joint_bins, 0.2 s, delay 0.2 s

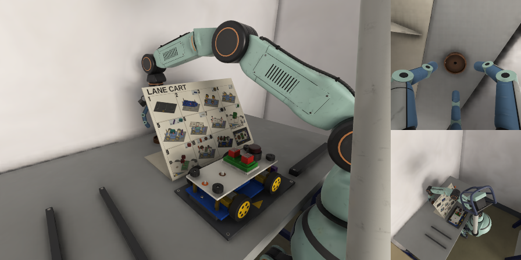R joints -11 42 54 -2 74 21, 611 121 77, -1 0 -100, 99 -16 -1, 79, tips 0 -48 146, 41 24 147, -41 24 147. Torso joints 165. Base. Camera -90 510 360, 71 -60 -37, -65 -76 0

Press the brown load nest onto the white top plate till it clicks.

128 128 128 128 128 128 143 128 128 128 128 128 128 128 128 128 128 128 128 128
